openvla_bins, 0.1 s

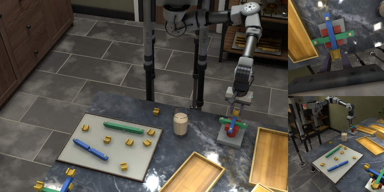R 423 71 1714, 4 73 68, -92 -23 31, 29. Base. Camera 1358, -4 -74 -68

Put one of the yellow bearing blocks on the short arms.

128 128 128 128 128 128 98 128 128 128
